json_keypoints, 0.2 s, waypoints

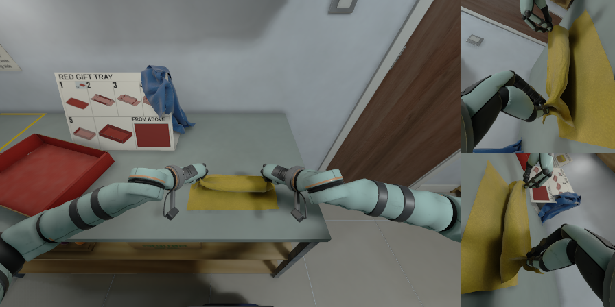R 503 -116 855, 44 0 -90, 54 80 26, 0, tips 14 31 105, 20 39 105, 2 38 105. L 508 96 850, 44 -1 -90, -52 81 -27, 0, tips 12 -30 104, 15 -41 105, 3 -35 103. Base. Head 0 36. Camera 177 0 1315, 68 0 -73, 0 -100 0
{"right": {"points": [449.8, -115.3, 962.8, 497.4, -123.8, 852.5, 508.1, -107.7, 857.7], "thumb": [14.0, 31.5, 105.3], "index": [20.0, 39.2, 104.6], "middle": [2.3, 37.6, 105.5]}, "left": {"points": [455.3, 96.9, 957.9, 503.2, 103.8, 847.6, 513.6, 87.5, 852.9], "thumb": [11.5, -30.1, 104.0], "index": [14.9, -41.3, 105.0], "middle": [3.4, -34.7, 103.3]}, "base": [0.0, 0.0, 0.000], "head": [0.001, 0.629]}

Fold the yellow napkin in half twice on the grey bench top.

{"right": {"points": [435.3, -115.4, 951.4, 485.2, -123.9, 842.2, 495.9, -107.9, 847.6], "thumb": [14.4, 51.1, 97.4], "index": [15.8, 27.9, 98.8], "middle": [3.9, 32.2, 102.4]}, "left": {"points": [441.2, 97.3, 947.7, 491.2, 104.3, 838.4, 501.6, 88.0, 843.9], "thumb": [14.8, -45.8, 98.3], "index": [16.4, -30.3, 100.9], "middle": [3.9, -32.8, 102.2]}, "base": [0.1, -0.6, 0.000], "head": [0.003, 0.631]}
